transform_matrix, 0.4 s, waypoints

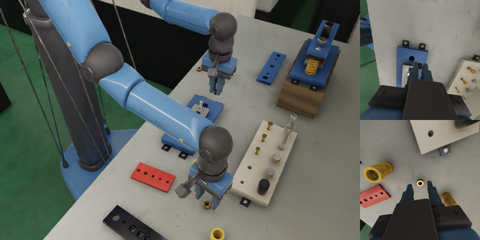R 567 -321 41, 0 0 -100, 97 -26 0, 38. L 462 24 101, 0 1 -100, 100 -10 0, 13. Base. Camera 672 -741 789, -28 63 -73, 91 41 0
right matrix: 0.258 0.966 -0.001 0.567 0.966 -0.258 0.004 -0.321 0.003 -0.002 -1.000 0.041; gripper: 0.038
left matrix: 0.095 0.995 0.000 0.462 0.995 -0.095 0.006 0.024 0.006 0.000 -1.000 0.101; gripper: 0.013
base: 0.000 0.000 0.000

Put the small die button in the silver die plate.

right matrix: 0.259 0.966 -0.001 0.567 0.966 -0.259 0.003 -0.321 0.003 -0.002 -1.000 0.041
left matrix: 0.095 0.995 -0.002 0.428 0.995 -0.095 0.000 -0.080 -0.001 -0.002 -1.000 0.102; gripper: 0.007
